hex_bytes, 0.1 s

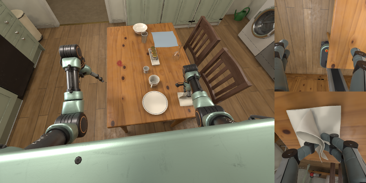R 375 768 382, 26 94 -23, 3 23 97, 0, tips 0 -8 144, 12 9 146, -12 8 146. L -296 605 393, 0 100 0, 99 0 12, 126, tips 0 75 145, 12 -74 147, -12 -74 147. Camera 1555, 0 88 47, 100 0 0

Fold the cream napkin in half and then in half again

7F781B8017C881F890FFF8007D680B800820806800823814800800800800800800000800800800800800800800800800
